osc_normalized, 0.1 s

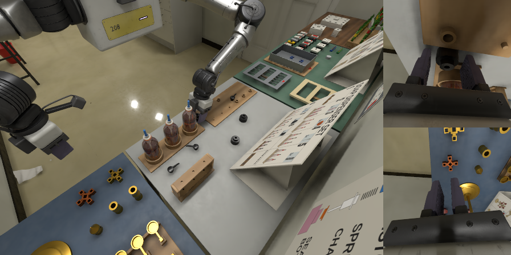R 378 -419 235, 0 0 -100, 97 26 0, 16. L 403 44 24, 0 -26 -97, 100 0 0, 51. Base. Camera 789 -329 608, -47 41 -78, 69 73 -3

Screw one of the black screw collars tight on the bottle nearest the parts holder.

[0.000, 0.000, 0.000, 0.000, 0.000, 0.000, 0.66, -0.001, -0.005, -0.001, 0.000, 0.000, 0.000, -0.09, 0.000, 0.000, 0.000]
